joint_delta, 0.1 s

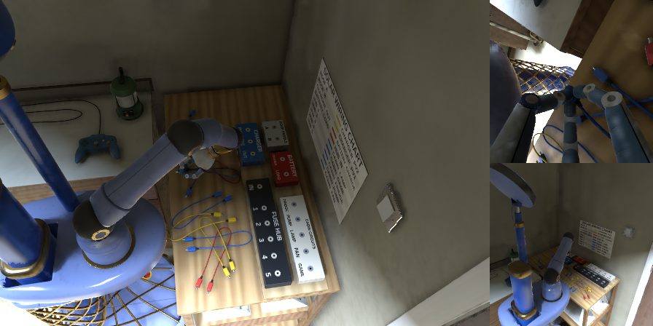R joints -21 53 17 93 14 71 31, 303 292 848, -70 5 -71, 71 -4 -70, 6, tips 0 -7 143, 12 4 146, -12 4 146. Torso joints 531. Base. Camera 350 -536 2098, 12 55 -83, 99 -15 4

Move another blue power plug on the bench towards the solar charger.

R514475507481488531471494t500506496i478493486m523492486 B500500500
